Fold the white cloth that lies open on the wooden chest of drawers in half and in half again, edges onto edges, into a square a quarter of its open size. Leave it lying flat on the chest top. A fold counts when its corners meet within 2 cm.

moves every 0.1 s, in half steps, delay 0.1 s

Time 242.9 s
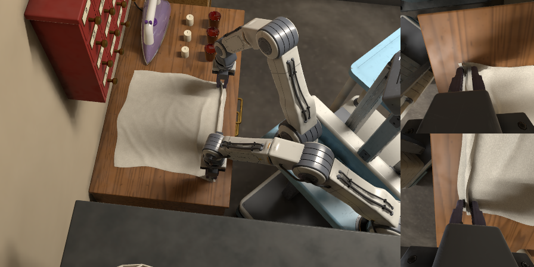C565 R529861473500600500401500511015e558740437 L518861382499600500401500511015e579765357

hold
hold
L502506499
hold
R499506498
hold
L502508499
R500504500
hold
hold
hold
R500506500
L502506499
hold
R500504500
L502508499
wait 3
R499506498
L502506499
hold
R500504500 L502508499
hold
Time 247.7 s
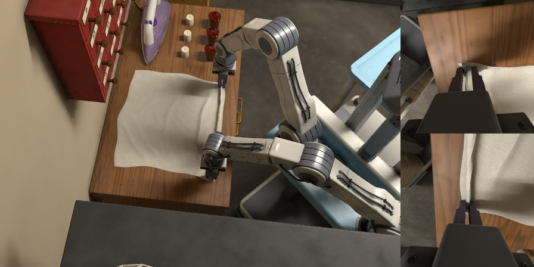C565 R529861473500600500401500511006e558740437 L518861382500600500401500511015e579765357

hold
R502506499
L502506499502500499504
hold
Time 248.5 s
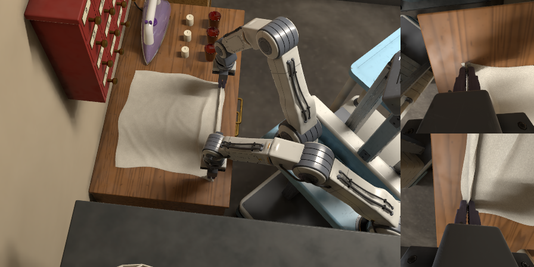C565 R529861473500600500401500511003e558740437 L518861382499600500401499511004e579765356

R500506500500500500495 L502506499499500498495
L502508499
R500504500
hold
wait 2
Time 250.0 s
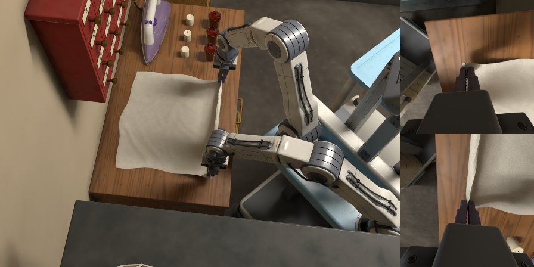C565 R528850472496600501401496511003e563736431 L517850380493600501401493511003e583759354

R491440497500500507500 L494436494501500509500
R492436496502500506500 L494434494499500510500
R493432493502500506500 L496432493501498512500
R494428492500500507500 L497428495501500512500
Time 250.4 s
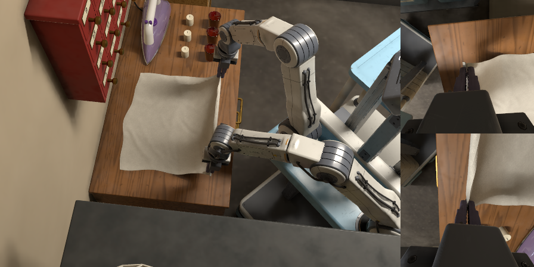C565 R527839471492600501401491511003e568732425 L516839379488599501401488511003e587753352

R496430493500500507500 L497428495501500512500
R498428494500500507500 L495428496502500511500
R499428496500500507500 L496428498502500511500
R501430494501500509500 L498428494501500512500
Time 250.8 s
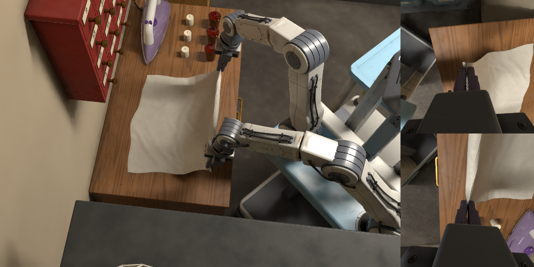C565 R526826470487599501401487511003e573730418 L515826379481598502402481511003e593748350

R499432496501500509500 L502428492501500512500
R501432494500500507500 L502430492501500512500
R500430493502500506500 L500430493501500512500
R502430492502500506500 L502432492501500512500
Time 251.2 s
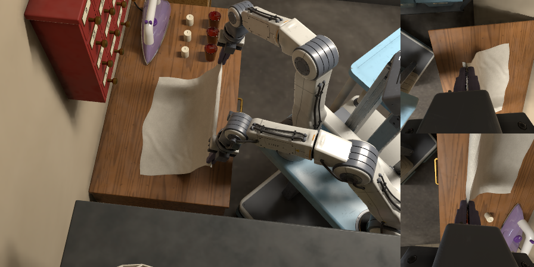C565 R526814469483598502402482511003e578728413 L515814377474597503404474511003e598743348

R502430492501500509500 L503432491501500512500
R500430493 L505432489502500511500
R498430494500500507500 L503432491502500511500
R498434494500500507500 L503436491502500511500
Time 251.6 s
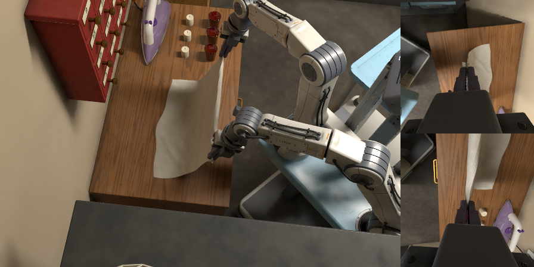C565 R526802468478598502403478510003e581727408 L516802376468595504406468511003e603739346

R501438494501500509500 L504438492501498512500
R504440495 L506438494501498512500
R506440494502500506500 L507440493499500510500
R506440494502500506500 L506440494501500509500
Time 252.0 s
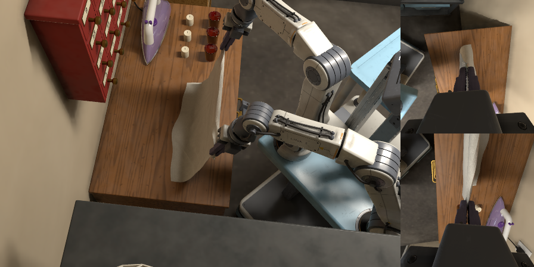C565 R526791467474597503404474510003e584727405 L516791375462592504408462510003e608737344

R507442493500500507500 L504444492501500509500
R507448496 L504446492501500509500
R507452496501500504500 L506450494501500509500
R505456497501500504500 L507454493500500507500
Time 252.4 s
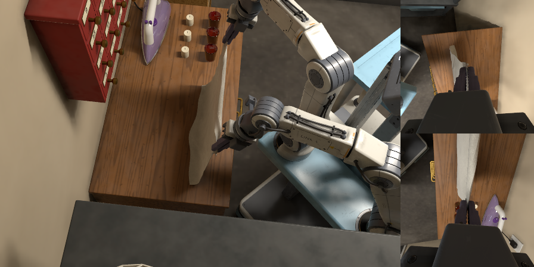C565 R527781466471596503405471510003e585727402 L517782374457590505410457510003e612735343

R505458497502500506500 L507458493500500507500
R505462497 L506462494500500507500
R503466498501500504500 L504464495
R505468497 L504468495501500504500
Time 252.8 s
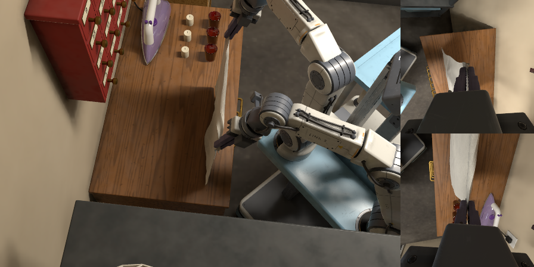C565 R528774465468595503406468510003e586727401 L518774373453588505412453510003e614733342

R505470497501500504500 L507474496501500504500
R506474498 L507478496501500504500
R506478498 L505480497501500504500
L501486497
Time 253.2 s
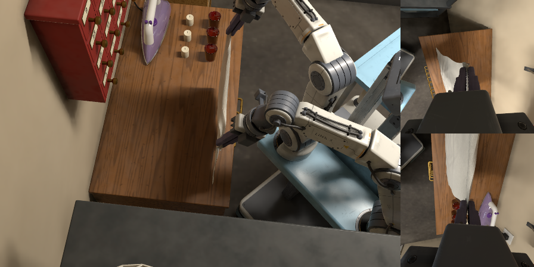C565 R529769464466594503406466510003e586727401 L520770372451587506413451510003e616733341

hold
hold
hold
hold
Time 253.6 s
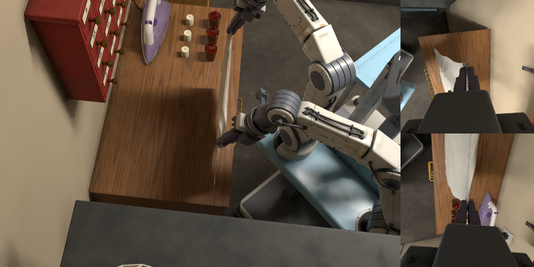C565 R529768464466594503406466510003e586727401 L519769372451587506414450510003e616732341

hold
hold
hold
hold
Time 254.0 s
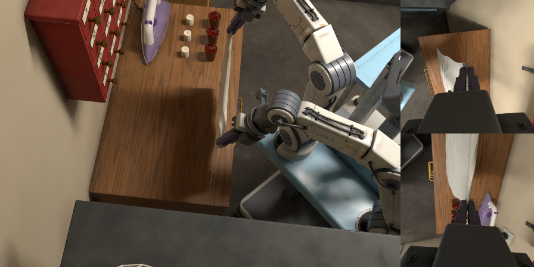C565 R529768464466594503406466510003e586727401 L519769372451587506414450510003e616732341

hold
hold
hold
hold
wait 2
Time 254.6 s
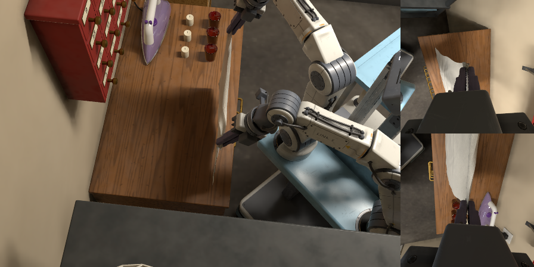C565 R529768464466594503406466510003e586727401 L519769372451587506414450510003e616732341

hold
hold
R503502501 L504502499
R507504500 L509504499
R511508498 L512506499
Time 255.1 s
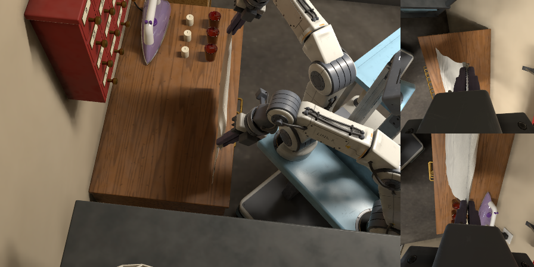C565 R530769464466594503406466510003e586727401 L520769372451587506414450510003e617732341

R512510497 L510508501
R509512496 L509512499
R508512497 L507512500
R506514498 L506514501
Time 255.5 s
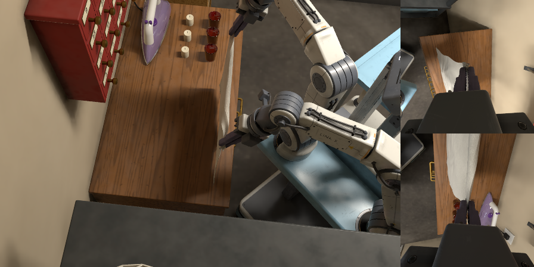C565 R531770464466594504406466510003e587727399 L521771372451587506414450510003e619732340

R503514501 L501516502
R496518501 L497520502
R490520499 L492522503
R484524501 L488524501
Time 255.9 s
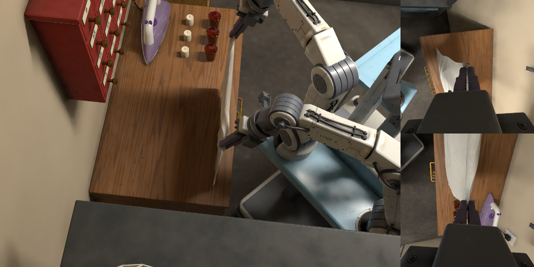C565 R532773463466594504406466510003e588727398 L522773372450587506414450510003e620731340

R481524500 L483522499
R476522504 L474520500
R470520505 L466520503499500503500
R461520507501502502500 L460522505501500504500
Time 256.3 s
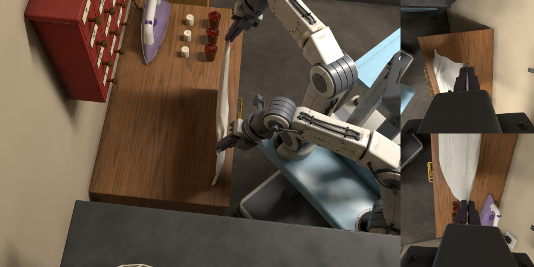C565 R528777464466594504406466510003e587727399 L518777372451587506414450510003e617732341

R457522507 L457522504
R454522506 L457524504501500504500
R452526508 L456524505502500506500
R449530507499500503500 L451530506500500507500
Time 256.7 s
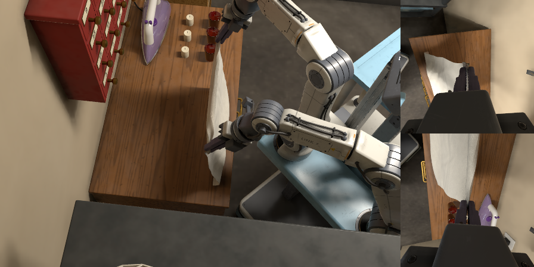C565 R521781465466594504407466510003e585727402 L511781373449586506415448510003e612734342

R447536506 L447536506500500507500
R445540508501500504500 L447540506500500507500
R445542508 L447540506501500509500
R446542505 L447538504501500509500
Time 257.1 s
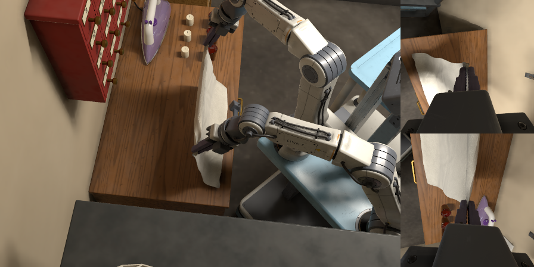C565 R511787466465594504407465510003e581727407 L502788374446584506417445510003e606737344

R445542503501500504500 L449540503501500509500
R447542504 L450544504
R450544504 L453546505502500506500
R453546505 L453548505502500506500
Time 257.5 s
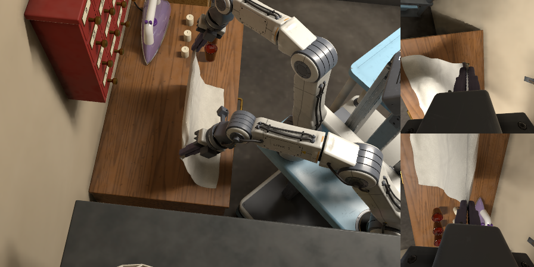C565 R502795467463593504408463510003e577728411 L493795375442581506419442509003e600741346

R453548505502500503500 L453548505500500507500
R455548504501500504500 L453546505500500507500
R456548503 L453544505500500507500
R459544503 L453544505502500506500
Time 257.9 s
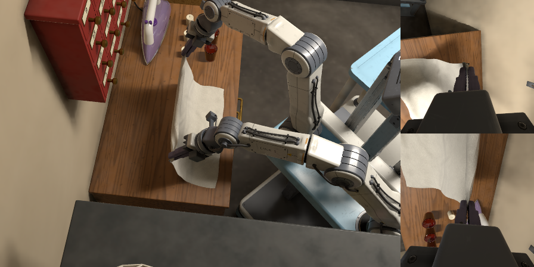C565 R494803467462592504408462510003e571729415 L485803376439579507421439509003e594746347

R459542503501500504500 L456544505502500506500
R462540504 L458544506502500506500
R463538503 L461542507500500507500
R466538503 L461540507
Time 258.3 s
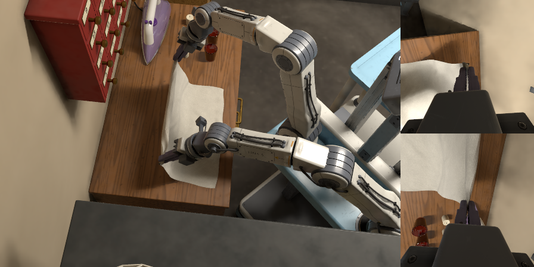C565 R487811468460592504409460510003e566731419 L477811377437577507423436509003e587752349

R467538505501500502500 L464538507501500504500
R469536508 L466534506501500504500
R469534508501500504500 L469532504502500506500
R470530505 L471532503
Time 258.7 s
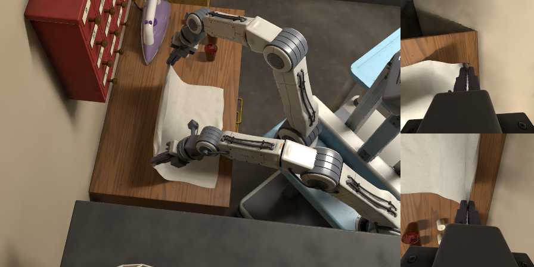C565 R481817469460591505409460510003e561734422 L471817378435576507425434509003e582758350

R472528502 L472528502501500504500
R477524501501500502500 L475526502
R479522502 L478524503501500504500
R481520503 L482522502
